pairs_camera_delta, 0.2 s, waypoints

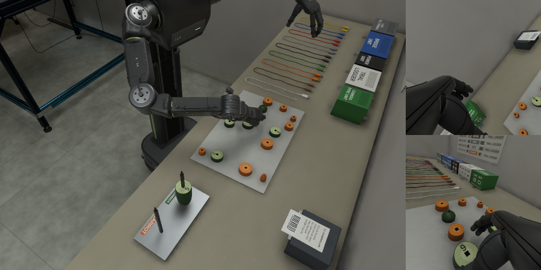R 184 -66 1101, -1 24 97, 100 -3 2, 65, tips 13 0 105, 20 78 106, 6 77 105, -8 34 55, -18 33 50. L 329 -354 929, 0 66 75, -71 -52 47, 81, tips 13 10 103, 18 -89 104, 3 -90 105, -11 -90 102, -24 -88 86. Base. Camera 828, 0 -67 -75

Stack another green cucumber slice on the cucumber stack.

R: position x=+0 y=+11 z=+13 rotation rx=+0.0 ry=-0.4 rz=-0.4 grip=-9 thumb thumb_x=+0 thumb_y=+5 thumb_z=+0 index index_x=+0 index_y=-4 index_z=+0 middle middle_x=+0 middle_y=-5 middle_z=+0 ring ring_x=+0 ring_y=+0 ring_z=+0 little little_x=+0 little_y=+0 little_z=+0 | L: position x=+0 y=+0 z=+0 rotation rx=+0.0 ry=+0.0 rz=+0.0 | base forward=+0 left=+0 turn_left=+0.0
